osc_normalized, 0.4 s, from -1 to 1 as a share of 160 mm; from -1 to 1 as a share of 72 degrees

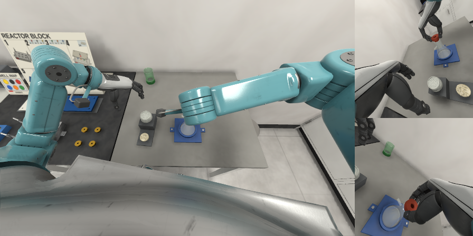R 377 11 146, 0 0 -100, 100 -3 0, 29, tips 15 23 124, 21 67 125, 4 68 125. L 373 248 174, 0 0 -100, -76 65 0, 84, tips 15 2 124, 21 -97 125, 4 -96 125. Base. Head 11 59. Camera 121 12 538, 50 9 -86, 18 -98 0

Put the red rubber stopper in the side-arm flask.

[-0.003, -0.002, -0.066, 0.000, 0.000, 0.000, 0.70, 0.000, -0.013, 0.006, 0.000, 0.017, 0.007, 0.000, 0.000, 0.000, 0.000, 0.000, 0.000, 0.000, 0.000, 0.000, -0.75, 0.000, 0.000, 0.000, 0.000, 0.000, 0.000, 0.000, 0.000, 0.000, 0.000, 0.000, 0.000, 0.000, 0.000]
